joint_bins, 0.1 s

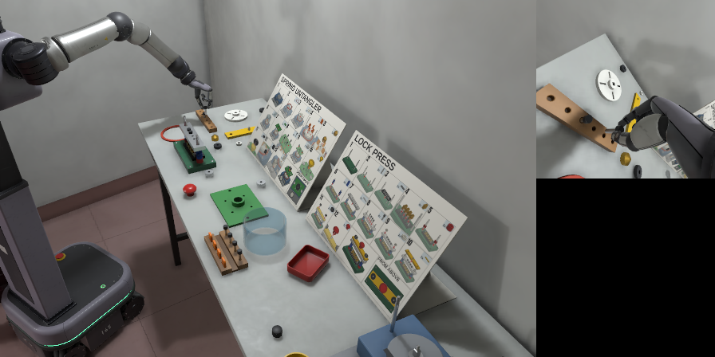R joints 105 9 7 63 107 41 -90, 619 -282 82, -15 -15 -98, 71 -71 0, 3, tips 12 28 105, 13 51 106, 5 37 57, -8 35 50. Torso joints 812. Base. Camera -590 -1481 887, 66 49 -57, 59 -81 -2

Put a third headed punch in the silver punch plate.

141 129 119 150 117 120 142 0 128 128 128 128 128 128 128 128 128 128 128 128 128 128 128 128
